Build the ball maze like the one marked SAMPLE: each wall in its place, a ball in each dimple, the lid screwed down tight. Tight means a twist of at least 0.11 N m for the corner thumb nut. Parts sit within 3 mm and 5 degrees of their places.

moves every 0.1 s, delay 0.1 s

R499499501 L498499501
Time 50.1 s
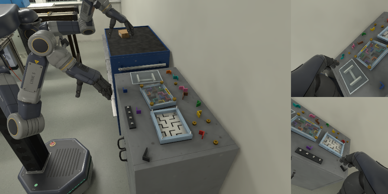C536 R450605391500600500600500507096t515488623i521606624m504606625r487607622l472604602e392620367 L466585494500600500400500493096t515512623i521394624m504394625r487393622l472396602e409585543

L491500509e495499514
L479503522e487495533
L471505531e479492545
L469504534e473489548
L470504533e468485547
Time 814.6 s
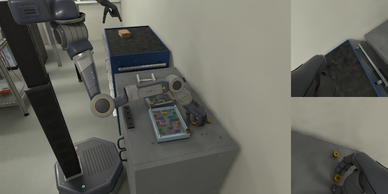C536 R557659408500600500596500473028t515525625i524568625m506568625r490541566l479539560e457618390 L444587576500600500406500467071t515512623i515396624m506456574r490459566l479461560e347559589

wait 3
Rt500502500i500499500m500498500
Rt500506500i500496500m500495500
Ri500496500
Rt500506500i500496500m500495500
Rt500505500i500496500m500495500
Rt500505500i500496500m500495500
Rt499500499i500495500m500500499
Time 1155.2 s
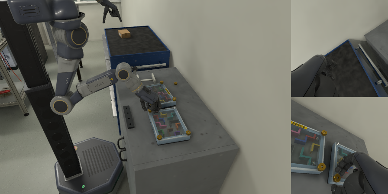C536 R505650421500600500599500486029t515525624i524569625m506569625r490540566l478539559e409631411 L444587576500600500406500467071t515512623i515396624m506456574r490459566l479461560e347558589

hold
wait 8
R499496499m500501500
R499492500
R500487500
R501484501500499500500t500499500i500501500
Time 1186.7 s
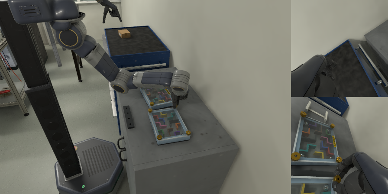C536 R536648428500600500526500596012t516532624i523558625m506560625r490543556l478542551e472620437 L444587576500600500406500467071t515512623i515396624m506456574r490459566l479461560e347559589

Rt499509498m501496498
hold
hold
hold
hold
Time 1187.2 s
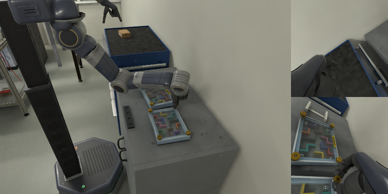C536 R536648428500600500526500596012t515531624i523558625m507560625r490543556l478542551e472620437 L444587576500600500406500467071t515512623i515396624m506456574r490459566l479461560e347558589

hold
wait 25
R499501500500500498500
R498501500500500496500m499497499
R498501500501500495500
R499501500501500496500
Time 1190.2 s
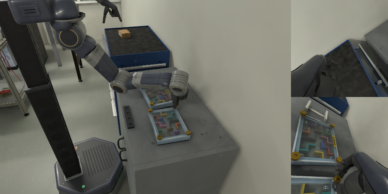C536 R536648428504600500526499596012t515531624i523558625m506560625r490543556l478542551e470622438 L444587576500600500406500467071t515512623i515396624m506456574r490459566l479461560e347558589

R499502499501500497500
R499502499501500497500t500511497i499495498m500496498
R499502499t500509497
R500502500
R500501500
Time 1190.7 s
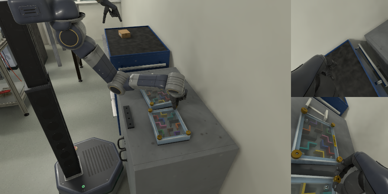C536 R536649428508600502526496596012t514531624i523558625m506560625r490543556l478542551e468623438 L444587576500600500406500467071t515512623i515396624m506456574r490459566l479461560e347558589

R500501500t500511497
Rt500513497i499495498
Rt501514496i499494497m500495498
Ri499494498
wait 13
R500501500500503500500
R500501500500508500500
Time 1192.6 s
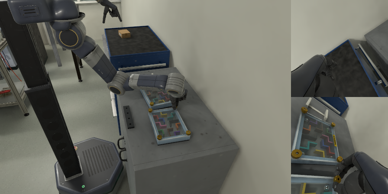C536 R536649428509600502526496596012t514531624i523557625m506559624r490543556l478542551e468623438 L444587576500600500406500467071t515512623i515396624m506456574r490459566l479461560e347558589

R500501500500513500500e491504509
R500501500500517500500
R500501500500519500500
R501501500500519500500
R500501500500518500500
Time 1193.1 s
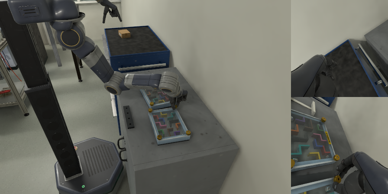C536 R536649428509600499550496587012t514531624i523557625m506560624r490543556l478542551e462626441 L444587576500600500406500467071t515512623i515396624m506456574r490459566l479461560e347558589

R500501500500518500500
R501501499500519500500
R501501499500519500500
R501501499500519500500
R501501499500519500500
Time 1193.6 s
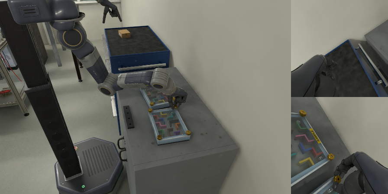C536 R536650428508600496578497562012t514531624i523557625m506560625r490543556l478542551e452629444 L444587576500600500406500467071t515512623i515396624m506456574r490459566l479461560e347558589

R501501499500519499500
R500501499500519499500
R500501499500519500500e487503504
R501502498500519500500
R501501498500519500500
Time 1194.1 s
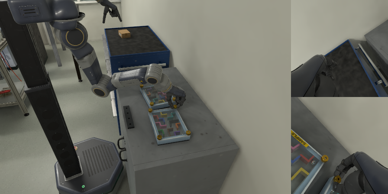C536 R536650429506600494595496531012t514531624i523557625m506560625r490543556l478542551e444632445 L444587576500600500406500467071t515512623i515396624m506456574r490459566l479461560e347559589

R501501498500519500500
R501502498500519500500t503514496m500496499
R501501498500519500500
R501501498500519500500
R501502498500519500500
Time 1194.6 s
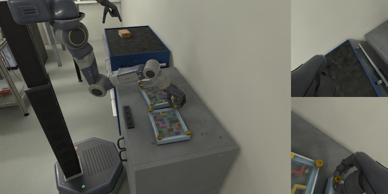C536 R536649428504600492600496496012t514531624i523557625m506559625r490543556l478542551e440632447 L444587576500600500406500467071t515512623i515396624m506456574r490459566l479461560e347559589

R501502498500519500500
R501501498500518500500
R500501498500518500500
R500502498500519500500
R500501498500519501500
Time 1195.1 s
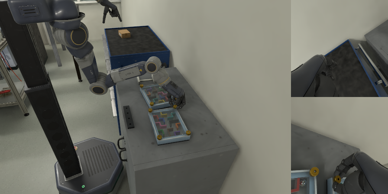C536 R537650428502600492594496465012t514531624i523557625m506560625r490543556l478542551e441631450 L444587576500600500406500467071t515512623i515396624m506456574r490459566l479461560e347559589

R500501498500519501500e508492516
R500502497500519500500e508492516
R499501497500519500500
R499501497500519501500
R500502497500518501500
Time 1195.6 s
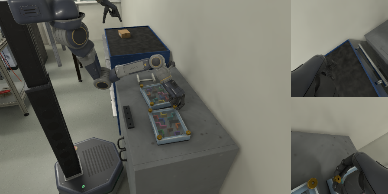C536 R537649428498600492575496434012t514532624i523558625m506560625r490543556l478542551e444627457 L444587576500600500406500467071t515512623i515396624m506456574r490459566l479461560e347559589

R500501497500518500500t502512497i499494498
R499501497500519500500t502514496m499495498
R499501497500519500500
R499501497500519501500
R499501497500519501500
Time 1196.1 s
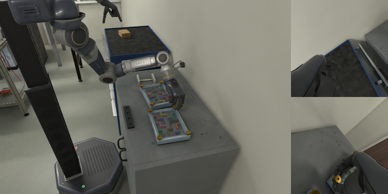C536 R537650428496600493548496412012t515531624i523558625m506559625r490543556l478542551e451623463 L444587576500600500406500467071t515512623i515396624m506456574r490459566l479461560e347559589

R499501497500519500500
R499501497500518500500
R498501497500518501500
R498502497500519501500
R499502497500518500500
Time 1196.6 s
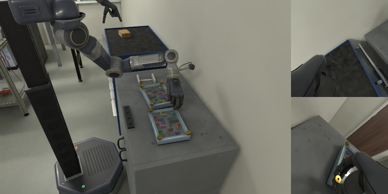C536 R537650428493600495515496401012t515532624i523558625m506559625r490543556l478542551e459616467 L444587576500600500406500467071t515512623i515396624m506456574r490459566l479461560e347559589

R498501497500515500500
R498501497500511500500
hold
hold
hold
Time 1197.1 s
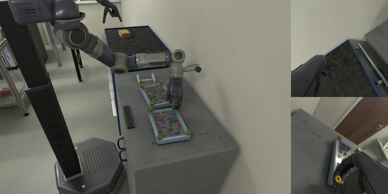C536 R537650428493600496492495400012t515531624i523558625m506559625r490543556l478542551e465612468 L444587576500600500406500467071t515512623i515396624m506456574r490459566l479461560e347559589

R499501497501500501500
hold
hold
R498501497500500500500
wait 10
Rt500514496m500497498
hold
hold
hold
hold
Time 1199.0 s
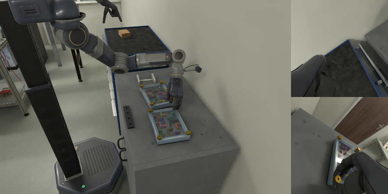C536 R537650428492600496491496400012t514531624i523558625m506559625r490543556l478542551e465612467 L444587576500600500406500467071t515512623i515396624m506456574r490459566l479461560e347559589

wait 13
Rt500509498i499496499m500498500
Rt500502500i500499500m500499500
Rt500499500i500501500m500501500
Rt500498500i500503500m500503500
Rt500498500i500504500m500504500
R499501499t500496499i500507500m500506500r500500501l500500501
Rt500495499i500509500m500506500r500498503l500498504
Rm500505500r500497504l501497504
